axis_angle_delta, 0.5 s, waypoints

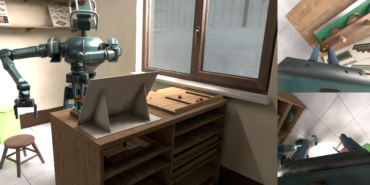R 281 -380 683, 0 0 -100, 0 -100 0, 110. L 592 1 908, 1 -1 -100, 20 98 0, 27. Base. Camera 1866 144 1244, -96 14 -25, 15 99 2

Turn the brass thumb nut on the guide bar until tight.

left position: 0.0 0.0 0.0; rotation: 0.00 -0.08 1.00 0.1; gripper: 4.2
